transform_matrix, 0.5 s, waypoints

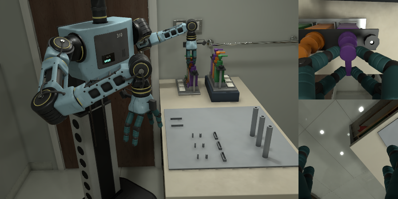R 471 -231 247, 0 0 -100, 0 100 0, 112, tips 19 -66 131, 19 66 131, -19 66 131, -19 -66 131. L 144 618 203, 1 0 -100, 60 -80 0, 19, tips 19 17 130, 19 -18 130, -19 -9 130, -19 10 130. Base. Camera 980 -804 720, -58 69 -43, 78 63 -4
right matrix: -1.000 0.000 -0.002 0.471 0.000 1.000 -0.001 -0.231 0.002 -0.001 -1.000 0.247; gripper: 0.112; thumb: 0.019 -0.066 0.131; index: 0.019 0.066 0.131; middle: -0.019 0.066 0.131; ring: -0.019 -0.066 0.131
left matrix: 0.799 0.602 0.006 0.144 0.602 -0.799 0.005 0.618 0.008 0.000 -1.000 0.203; gripper: 0.019; thumb: 0.019 0.017 0.130; index: 0.019 -0.018 0.130; middle: -0.019 -0.009 0.130; ring: -0.019 0.010 0.130
base: 0.000 0.000 0.000

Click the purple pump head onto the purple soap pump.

right matrix: -1.000 0.000 -0.002 0.471 0.000 1.000 0.000 -0.231 0.002 0.000 -1.000 0.247
left matrix: 0.799 0.601 0.002 0.143 0.601 -0.799 0.001 0.618 0.002 0.000 -1.000 0.205; gripper: 0.004; thumb: 0.019 0.006 0.126; index: 0.018 -0.001 0.124; middle: -0.019 0.008 0.121; ring: -0.019 -0.007 0.121
